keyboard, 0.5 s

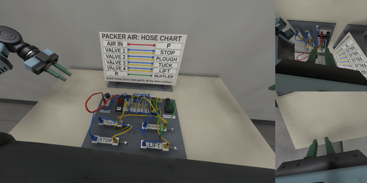R 554 277 237, -18 98 1, 9 0 100, 26. L -347 292 345, 68 72 -16, 27 -5 96, 26. Base. Head 5 50. Camera 523, 0 76 64, 100 0 0

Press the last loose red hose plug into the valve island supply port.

L> a98 r16 s10 k3 q14 l3
